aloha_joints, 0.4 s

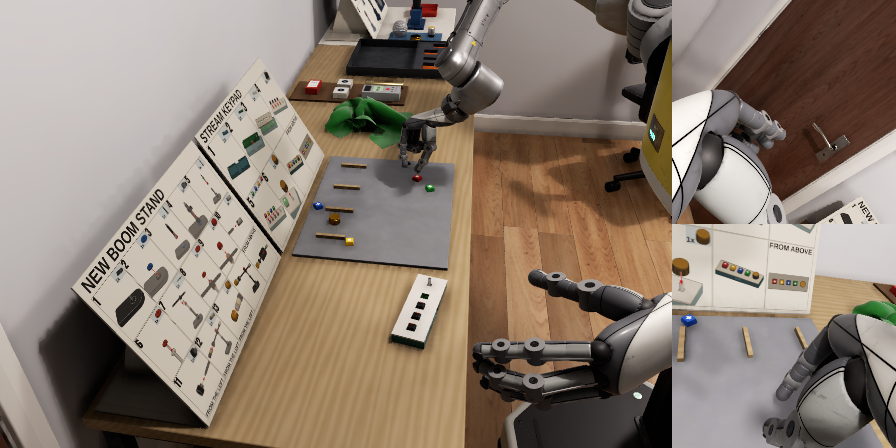R joints 75 82 -98 129 -147 64 -48, 513 -333 90, 19 23 -95, 77 -64 0, 9, tips 16 32 134, 16 68 135, 7 47 80, -11 43 71. L joints -12 42 58 136 -117 69 -88, 439 465 388, 84 -51 -20, -50 -86 10, 104, tips 9 10 133, 25 -112 135, 6 -113 135, -11 -113 131. Torso joints 694. Base. Camera 558 898 794, 9 -81 -58, -100 -8 -3
[-0.212, 0.731, 1.015, 2.368, -2.041, 1.213, -1.535, 1.00, 0.009, 0.010, 0.133, 0.025, -0.112, 0.135, 0.006, -0.113, 0.135, -0.011, -0.113, 0.131, 1.305, 1.428, -1.710, 2.248, -2.568, 1.118, -0.844, 0.09, 0.016, 0.032, 0.134, 0.016, 0.068, 0.135, 0.007, 0.047, 0.080, -0.011, 0.043, 0.071, 0.694, 0.000, 0.000, 0.000]

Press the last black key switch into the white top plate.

[-0.210, 0.735, 1.016, 2.368, -2.042, 1.217, -1.530, 1.00, 0.009, 0.010, 0.133, 0.025, -0.112, 0.135, 0.006, -0.113, 0.135, -0.011, -0.113, 0.131, 1.288, 1.564, -1.782, 2.104, -2.541, 0.937, -0.936, 0.09, 0.015, 0.033, 0.134, 0.016, 0.069, 0.135, 0.007, 0.047, 0.080, -0.011, 0.043, 0.071, 0.692, 0.000, 0.000, 0.000]
